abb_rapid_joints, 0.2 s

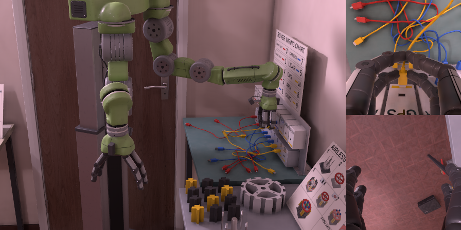R joints 63 4 78 36 106 164 39, 297 -618 265, 0 0 -100, 100 7 0, 126, tips 18 -74 147, 18 74 147, -18 74 147, -18 -74 147. L joints 1 13 61 26 45 -127 -20, 595 209 157, -2 1 -100, -44 90 1, 0, tips 18 7 143, 18 -2 141, -18 -13 145, -18 13 145. Torso joints 815. Base. Camera 847 -1629 918, -33 87 -37, 93 36 1
T_ROB_R: MoveAbsJ [63.0,4.5,77.6,35.9,106.1,163.7,39.0], vmax, fine, tool0;
T_ROB_R: g_MoveTo 126.1;
T_ROB_R: Set_thumb [18.4,-73.8,146.7];
T_ROB_R: Set_index [18.4,73.7,146.7];
T_ROB_R: Set_middle [-18.4,73.7,146.7];
T_ROB_R: Set_ring [-18.4,-73.7,146.7];
T_ROB_L: MoveAbsJ [1.3,13.4,61.1,26.2,44.9,-127.1,-19.8], vmax, fine, tool0;
T_ROB_L: g_MoveTo 0.0;
T_ROB_L: Set_thumb [18.4,7.3,142.6];
T_ROB_L: Set_index [18.4,-1.6,140.8];
T_ROB_L: Set_middle [-18.4,-12.6,144.9];
T_ROB_L: Set_ring [-18.4,12.5,145.2];
Set_torso [815.3];
Set_base [0.0,0.0,0.0];

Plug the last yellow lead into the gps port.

T_ROB_L: MoveAbsJ [1.4,14.5,60.3,25.8,44.7,-126.8,-20.1], vmax, fine, tool0;
T_ROB_L: Set_thumb [18.4,-12.3,131.1];
T_ROB_L: Set_index [18.4,23.7,123.1];
T_ROB_L: Set_middle [-18.4,26.8,119.5];
T_ROB_L: Set_ring [-18.4,-27.0,119.6];
Set_base [0.2,0.1,0.0];
